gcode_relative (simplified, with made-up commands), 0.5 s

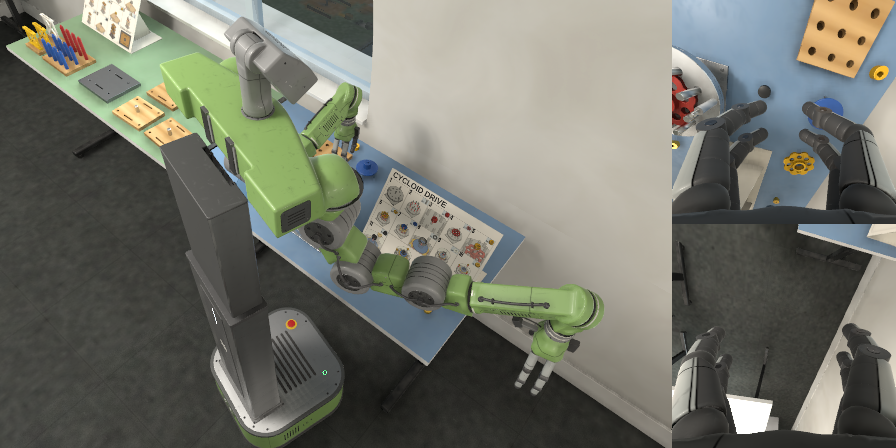R 371 -647 346, 0 0 -100, 87 49 0, 126, tips 18 -74 147, 18 74 147, -18 74 147, -18 -74 147. L 508 310 179, 0 0 -100, 87 50 0, 39, tips 18 28 147, 18 -27 147, -18 -27 147, -18 27 147. Base. Camera -330 -769 1462, 38 50 -78, 82 -57 4

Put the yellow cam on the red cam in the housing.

T1 G91 G1 X0.4 Y0.3 Z0.0
T2 G91 G1 X0.2 Y0.1 Z-0.2 A0.0 B0.0 C0.0 S38.5
M100 (base) 105.5 35.9 -0.4
